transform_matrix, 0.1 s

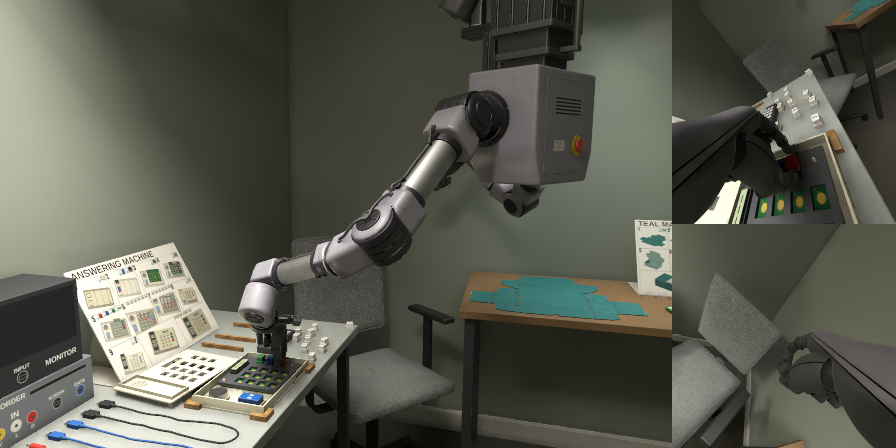R 592 -425 369, 0 0 -100, 100 0 0, 0, tips 33 78 94, 26 110 121, 5 40 64, -11 37 59, -27 36 54. L 367 496 41, 9 -14 -99, -72 68 -16, 14, tips 15 -26 125, 22 -66 125, 5 -43 74, -11 -40 66, -27 -37 59. Base. Camera -631 1177 543, 75 -65 -14, -66 -75 -1
right matrix: 0.001 1.000 0.001 0.592 1.000 -0.001 0.001 -0.425 0.001 0.001 -1.000 0.369; gripper: 0.000; thumb: 0.033 0.078 0.094; index: 0.026 0.110 0.121; middle: 0.005 0.040 0.064; ring: -0.011 0.037 0.059; little: -0.027 0.036 0.054
left matrix: -0.689 -0.719 0.090 0.367 -0.724 0.676 -0.135 0.496 0.037 -0.158 -0.987 0.041; gripper: 0.014; thumb: 0.015 -0.026 0.125; index: 0.022 -0.066 0.125; middle: 0.005 -0.043 0.074; ring: -0.011 -0.040 0.066; little: -0.027 -0.037 0.059
base: 0.000 0.000 0.000

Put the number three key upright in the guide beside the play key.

right index: 0.027 0.110 0.121
left matrix: -0.689 -0.719 0.090 0.367 -0.724 0.677 -0.135 0.497 0.036 -0.158 -0.987 0.051; thumb: 0.015 -0.025 0.125; little: -0.027 -0.037 0.060
